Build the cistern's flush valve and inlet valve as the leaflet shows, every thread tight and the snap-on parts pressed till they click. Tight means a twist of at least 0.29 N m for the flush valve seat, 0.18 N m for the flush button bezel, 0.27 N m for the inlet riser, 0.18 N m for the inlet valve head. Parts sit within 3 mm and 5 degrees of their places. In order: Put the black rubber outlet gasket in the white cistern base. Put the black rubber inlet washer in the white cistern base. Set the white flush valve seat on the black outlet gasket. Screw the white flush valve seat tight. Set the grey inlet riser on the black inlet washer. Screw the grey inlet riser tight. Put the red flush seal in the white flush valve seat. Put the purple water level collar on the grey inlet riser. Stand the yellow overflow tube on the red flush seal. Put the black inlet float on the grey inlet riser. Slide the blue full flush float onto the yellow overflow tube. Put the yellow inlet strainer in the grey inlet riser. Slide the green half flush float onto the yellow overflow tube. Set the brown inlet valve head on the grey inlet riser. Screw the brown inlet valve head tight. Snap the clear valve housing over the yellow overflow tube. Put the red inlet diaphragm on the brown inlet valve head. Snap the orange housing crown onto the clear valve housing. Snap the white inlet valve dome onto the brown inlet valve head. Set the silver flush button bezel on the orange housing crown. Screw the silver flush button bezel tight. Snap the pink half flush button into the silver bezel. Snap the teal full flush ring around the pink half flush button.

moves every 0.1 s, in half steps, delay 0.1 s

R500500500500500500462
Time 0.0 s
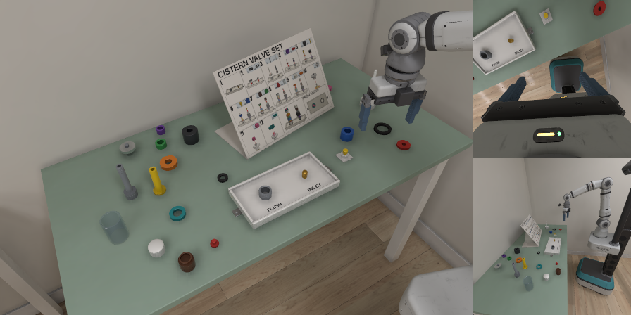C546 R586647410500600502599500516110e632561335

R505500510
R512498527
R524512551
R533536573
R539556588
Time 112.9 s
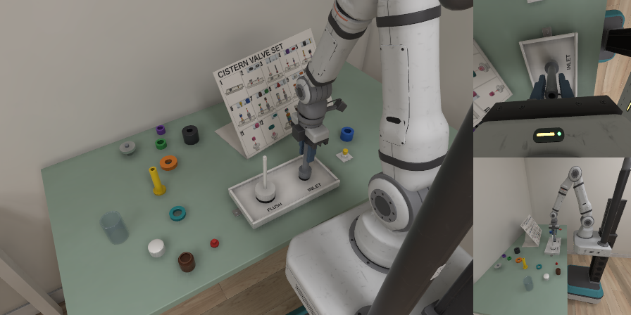C546 R541683422501600501552500415026e560543382

R500498500500384500500
R500500500500384500500
R502500501500384500500
R500500500500384500500
R500498500500384500500
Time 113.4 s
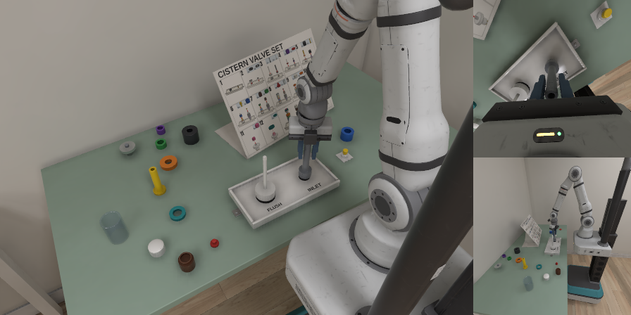C546 R543683422500600502600500500026e560543382

R500500500500384500500
R500500500500386500500
R500500500500386500500
R500498500500384500500
R500498500500384500500
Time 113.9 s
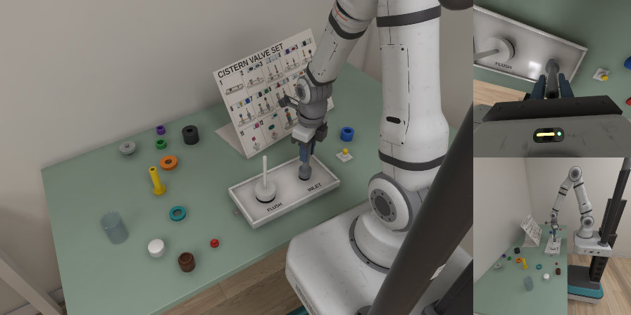C546 R543683423499600501552500585026e560543382

R500500500500384500500
R500500500500384500500
R500500500502384501500
R500500500502384501500
R501500498500384500500
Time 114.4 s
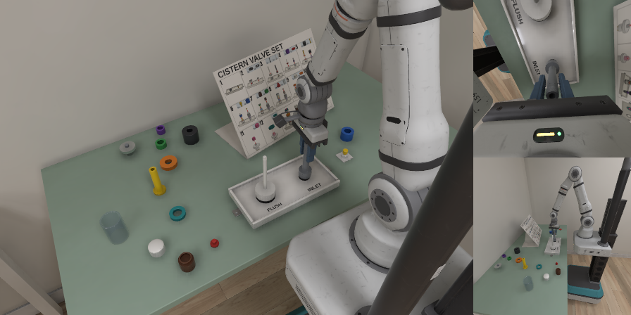C546 R542683424498600500454499589026e560543382

R500500500500384500500
R500500500500384500500
R502500501500384500500
R500500500500394500500
R500500500500434500500
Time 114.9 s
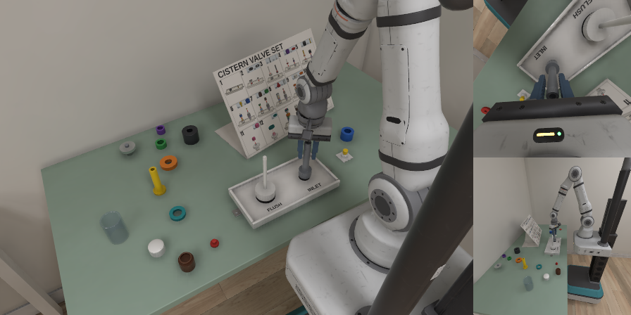C546 R541683424500600498400500508026e560543382

hold
hold
R500498500500500500473
hold
hold
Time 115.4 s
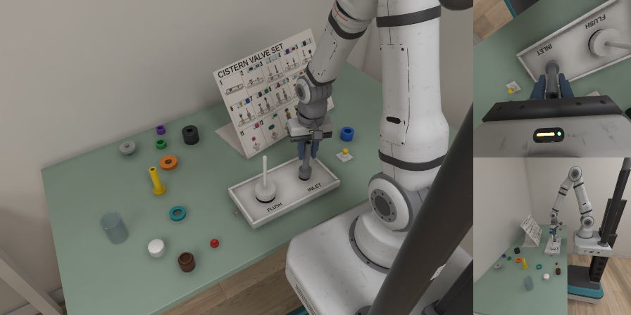C546 R541683424500600498401500488023e560543382

hold
hold
R500500500500528500500
R500500500500572500500
R500500500500602500500
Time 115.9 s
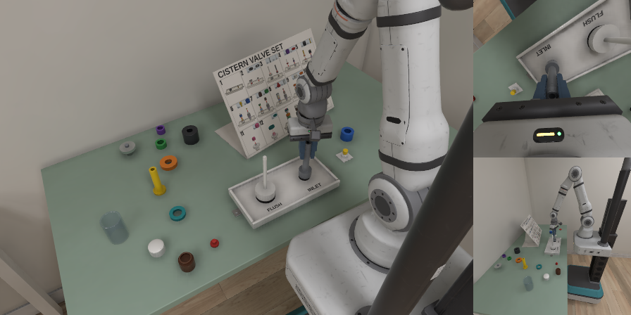C546 R541683424500600498400500501018e560543382

R500500500500612500500
R502500501500612500500
R502500501500612500500
R502500501500612500500
R503500499500612500500
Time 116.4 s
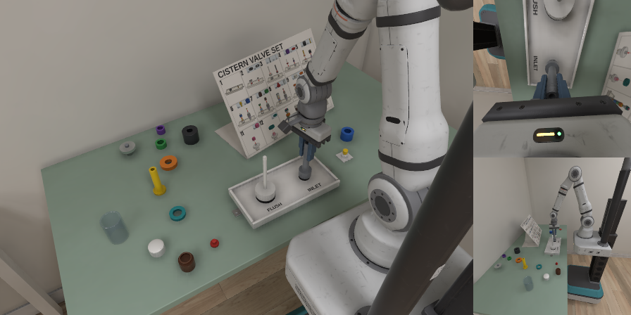C546 R542683424498600499445500583018e560543382

R503500499500612500500
R503500499500614500500
R503500499500614500500
R503500499500612500500
R503500497500612500500
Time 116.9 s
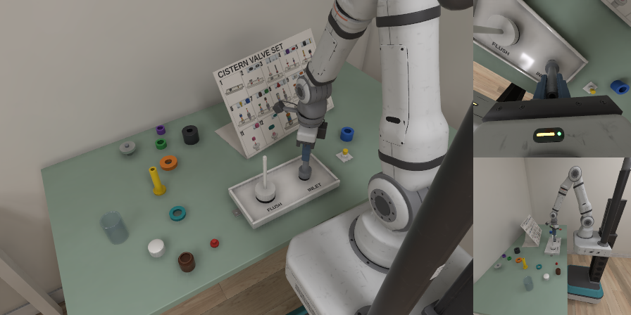C546 R543683424498600501540500592018e560543382

R503500497500612500500
R503500497500612500500
R501500496500612500500
R501500496500602500500
R501500496500584500500
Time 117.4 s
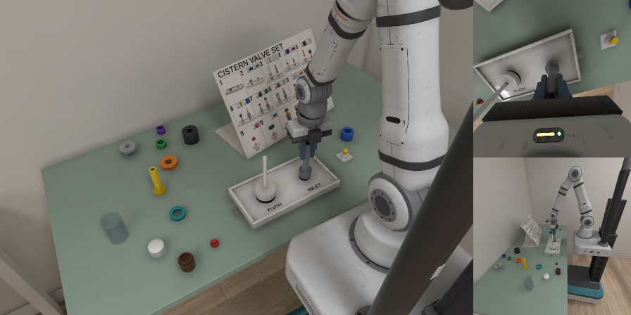C546 R542683423500600502598500517018e560543382

R501500496500564500500
R501500496500548500500
R499500496500538500500
R499500496499532502500
R501500498499522502500
